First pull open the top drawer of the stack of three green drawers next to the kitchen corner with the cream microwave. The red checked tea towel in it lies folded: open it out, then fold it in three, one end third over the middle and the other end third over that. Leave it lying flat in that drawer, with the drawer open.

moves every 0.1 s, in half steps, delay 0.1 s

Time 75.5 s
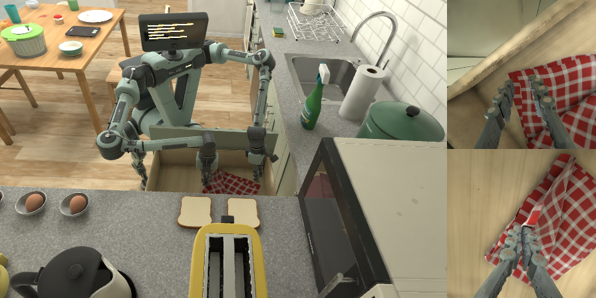C545 R499735433499600500600501497002e415673422 L556736443517598493458500409027e556641525

hold
hold
L500514498500500500509
L497530494
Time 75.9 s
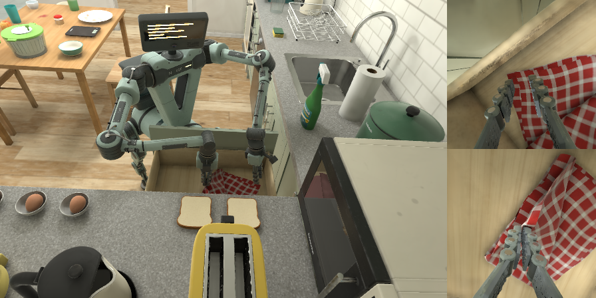C545 R499735433499600500600501497002e416673422 L556737443518598492458500409027e556641525

L495548491500500498500e498540486
L494558489e498550486
L497556490e496546486
L497544492498500498500
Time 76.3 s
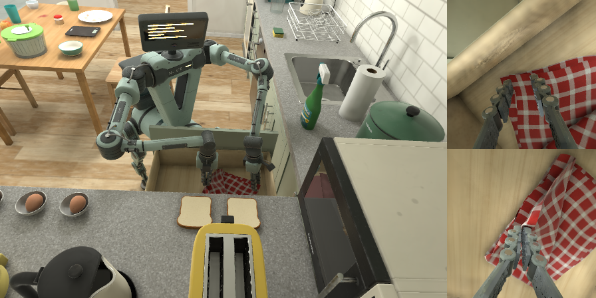C545 R499735433499600500600501497002e416673422 L555749441518598492458501409036e555652521

L497530496
L498520500
L500510500500500500500
hold
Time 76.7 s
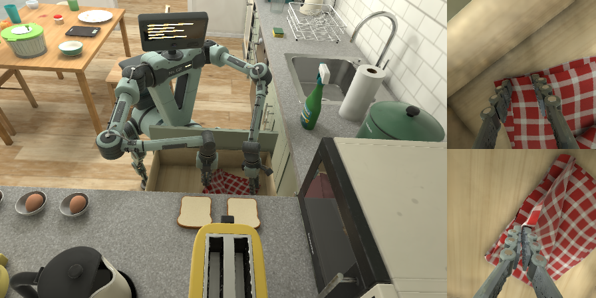C545 R499735434499600500600501497002e416673422 L555753440519598491458500409036e555654520

hold
L500506500
L500506500500500500490
L500506500500500500490
L500506502500500500490
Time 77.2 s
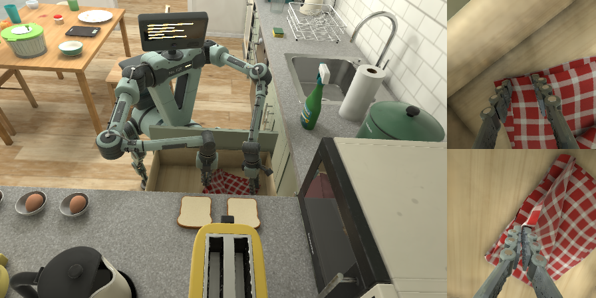C545 R499735434499600500600501497002e416673422 L555753440519598492458500409034e555654520

L500508502500500500490
L500510502500500500490
L500510502500500500490
L500512502500500502490
hold
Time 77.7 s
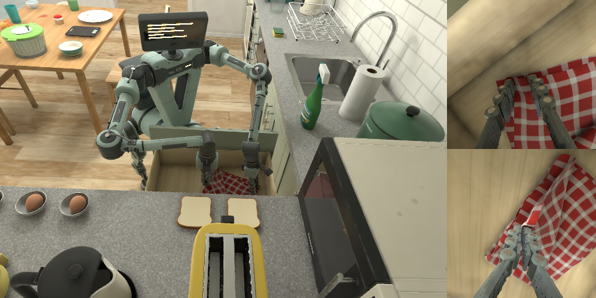C545 R499735434499600500600501497002e416673422 L555753440519598491458500409027e555654520

L503512504502500500490
L500512502502500500491
L500512502500500500491
L501512504500500500492
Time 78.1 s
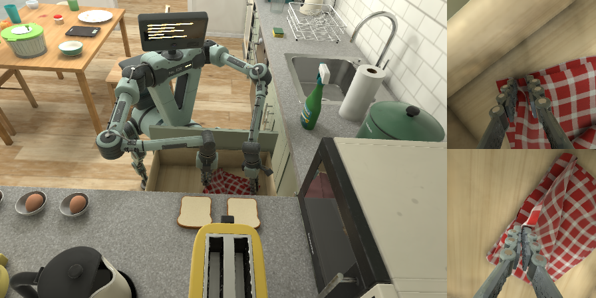C545 R499735434499600500600501497002e416673422 L555753440519598491458500409016e555655520

L501510504502500500495
hold
hold
hold
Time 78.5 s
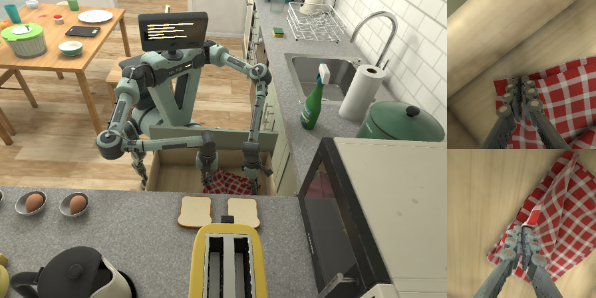C545 R499735434499600500600501497002e416673422 L555753440519598491458500409003e555655520

hold
hold
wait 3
R496494501500506500500 L498498502500500502500
R492484499500512500500 L496484503503500504500
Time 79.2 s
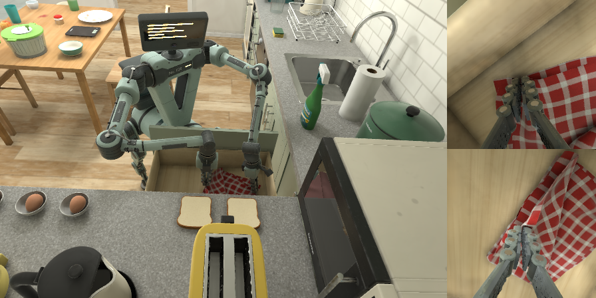C545 R499735434499600500600501497002e416673422 L555753440519598491458500409003e555655520

R486470500500520498500 L496462503503500504500
R478460501501528496500 L496440503501498506500e508466513
R470454502501532494500 L496428503497496508500e513456522
R466452505501532492500 L497424507495494509500e518456528
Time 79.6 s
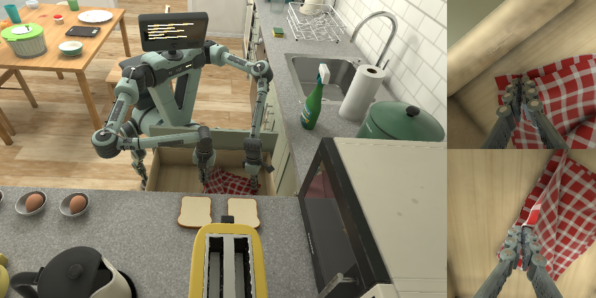C545 R495728434502600500598498479002e409670422 L554744440515599492459499409003e557648523

R465448507500530488500 L497422508494492511500e521458535
R462448505500530486500 L497422508492492511500e522460537
R460448506500532484500 L499420510492492511500e520460538
R461448508502532484500 L499420510492492511500e518462538
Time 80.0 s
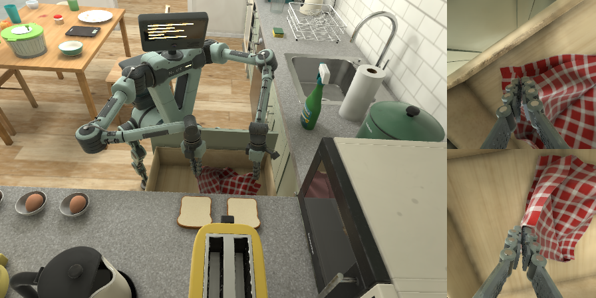C545 R487716435512599498589489457002e394666425 L553727442508599487465490407003e562639532

R461448508502532484500 L499420510492490513500e518468540
R463446507502530484500 L499420510492490511500e516470540
R461440512504528483500 L500420514489490510500e517468548
R462432518505528481500 L502418516487490508500e516466552
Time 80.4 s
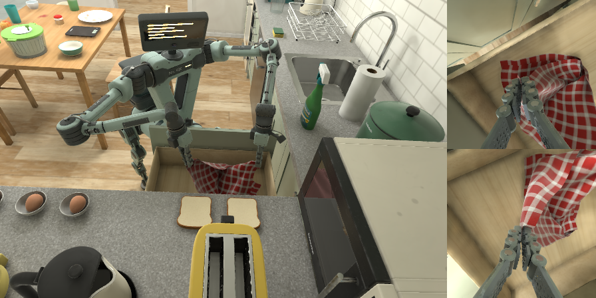C545 R480706437523597495576479439002e383663429 L553711444502598481472482406003e564633538

R463426522507526479500 L505416520485490508500e517466558
R463422526509524478500 L505416523483490507500e515466562
R466420527511524476500 L508416525482490505500e513468565
R465420525511524476500 L507416523482490505500e511472563
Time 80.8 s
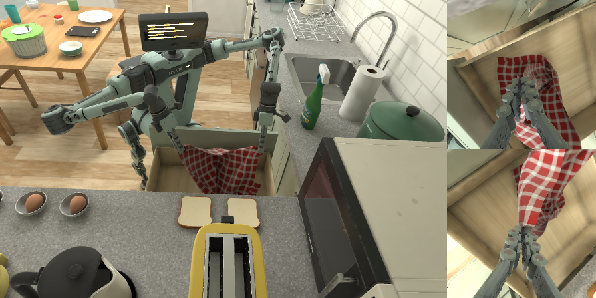C545 R471690441537593493558471424002e368660437 L554692449499595469480470407003e568625551

R465420525511524476500 L505414523482490505500e507474562
R465420525511524476500 L506414525483490507500e505478560
R464420527509522477500 L506414525483490507500e504482558
R464418527509522477500 L507414523482490505500e502482554
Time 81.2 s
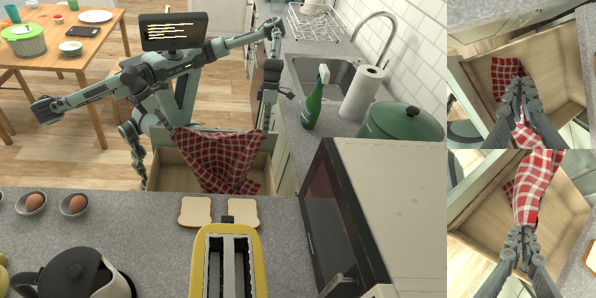C545 R463672447553585491537468413002e356659448 L556673454498590456489456411003e570620565

R465416525511522476500 L507416523482490505500e500484553
R469416525511522476500 L505412523482490505500e497484549
R477410525509518478500 L505408523484494504500e494484541
R484402527505512479500 L503402522486498502500
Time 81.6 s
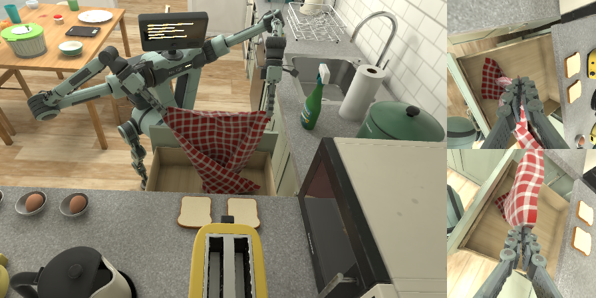C545 R455651454567573486513470406002e350661454 L557652460499582443498443418003e569615579

R490398528503508479500 L505400520488498500500
R494398529503508479500 L503398520488500500500
R496396529503508479500 L505396521486500500500e487480522
R496396529503508479500 L505398521486500502500e484478518
